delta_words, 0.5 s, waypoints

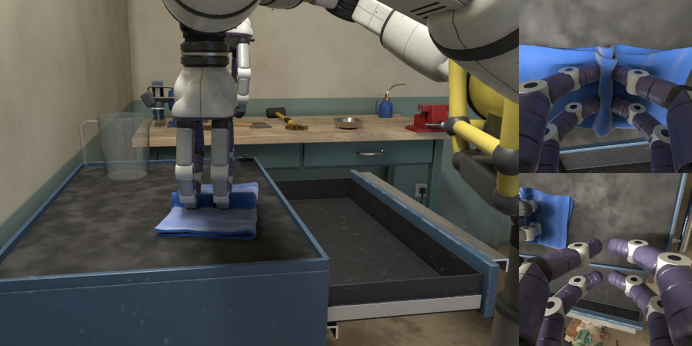R -76 121 1139, -1 96 -28, -17 28 95, 8, tips 29 -16 234, 29 17 235, -29 17 234, -29 -17 234. L -95 256 847, 0 100 1, 2 -1 100, 18, tips 30 22 233, 29 -21 232, -29 -21 232, -29 22 232. Camera 1242, 0 24 97, 100 0 0

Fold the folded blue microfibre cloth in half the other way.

R right 0i500500500m500500500r500500500 L down 4 near 1 tipaway 0 open 13t500504503i500496503m500496503r500503503
